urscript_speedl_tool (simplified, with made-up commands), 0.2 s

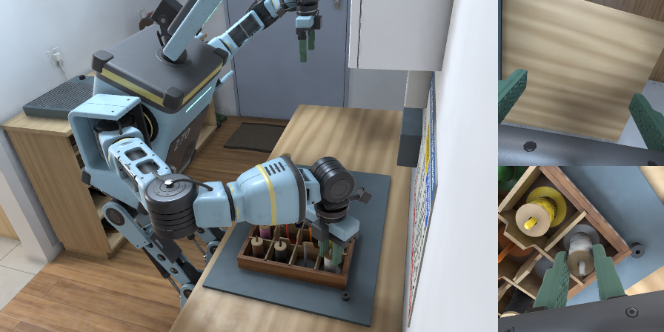R 119 684 652, 0 100 -1, 64 -1 -77, 26. L 152 442 1326, 0 100 0, 33 0 94, 110. Base. Camera 751, -5 55 83, 100 9 0

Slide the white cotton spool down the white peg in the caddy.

right: speedl(in_tool([0.000, 0.000, 0.000, 0.00, 0.00, 0.00]), a=5)
right: rq_move(160)
left: speedl(in_tool([0.000, 0.000, 0.000, 0.00, 0.00, 0.00]), a=5)
left: rq_move(0)
set_base([0.000, 0.000, 0.00])
